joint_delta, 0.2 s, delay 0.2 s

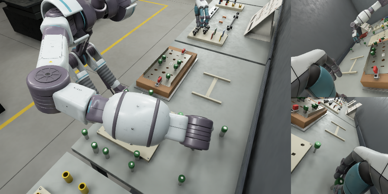R joints 123 45 -98 69 128 -68 -70, 854 -261 908, 0 0 -100, 9 100 0, 14, tips 21 40 153, 34 73 154, 9 76 154. L joints 147 111 -107 119 -54 53 133, 523 484 1028, 29 -29 -91, -64 65 -41, 50, tips 21 -23 154, 30 -93 154, 6 -93 154. Torso joints 373. Base. Camera 925 -699 1567, -41 57 -71, 82 58 0

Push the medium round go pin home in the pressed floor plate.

R549529499588494493561486t501512497i499494498m500495498 L500500499500500499499499t500500500 T501 B500500500
